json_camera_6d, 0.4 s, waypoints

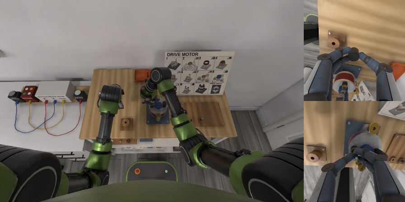R -4 8 848, 10 46 88, 96 -28 4, 1, tips 0 -8 145, 12 8 146, -12 11 147. L -185 14 845, 0 46 89, -18 -87 46, 16, tips 0 17 144, 12 -15 146, -12 -16 146. Base. Head 0 62. Camera 1755, 0 -47 -88
{"right": {"position": [-0.004, 0.008, 0.848], "rotation": [-0.268, -0.839, 0.473, 0.958, -0.284, 0.039], "gripper": 0.001, "thumb": [0.000, -0.008, 0.145], "index": [0.012, 0.008, 0.146], "middle": [-0.012, 0.011, 0.147]}, "left": {"position": [-0.185, 0.014, 0.845], "rotation": [-0.983, 0.161, -0.087, -0.183, -0.871, 0.456], "gripper": 0.016, "thumb": [0.000, 0.017, 0.144], "index": [0.012, -0.015, 0.146], "middle": [-0.012, -0.016, 0.146]}, "base": [0.000, 0.000, 0.000], "head": [-0.001, 1.082]}

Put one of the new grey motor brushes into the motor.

{"right": {"position": [-0.005, 0.011, 0.852], "rotation": [-0.267, -0.839, 0.473, 0.958, -0.283, 0.039], "gripper": 0.000, "thumb": [0.000, -0.006, 0.144], "index": [0.012, 0.007, 0.145], "middle": [-0.012, 0.007, 0.146]}, "left": {"position": [-0.185, 0.014, 0.845], "rotation": [-0.983, 0.161, -0.087, -0.183, -0.871, 0.456], "gripper": 0.001, "thumb": [0.000, -0.009, 0.132], "index": [0.012, 0.010, 0.133], "middle": [-0.012, 0.010, 0.133]}, "base": [0.000, 0.000, 0.000], "head": [0.000, 1.082]}
